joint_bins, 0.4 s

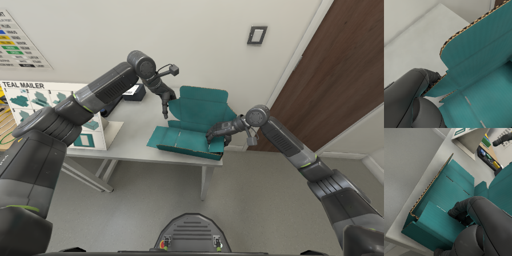R joints 43 38 -40 105 78 -76 -34, 438 -114 887, 2 5 -100, 20 98 5, 46, tips 15 16 124, 21 78 125, 5 76 125, -13 80 121, -28 82 108. L joints 82 31 -66 85 77 -87 39, 528 99 1004, -37 -11 -92, -90 28 33, 84, tips 15 3 124, 21 -96 126, 4 -97 125, -13 -97 122, -28 -97 106. Torso joints 295. Base. Camera 91 1 1384, 67 1 -75, 1 -100 0

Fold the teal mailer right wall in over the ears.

129 128 127 128 128 127 127 80 128 128 128 128 128 128 128 128 128 128 128 128 128 128 128 128 128 128 128 128 128 128 222 128 128 128 128 128 128 128 128 128 128 128 128 128 128 128 128 128 128 128
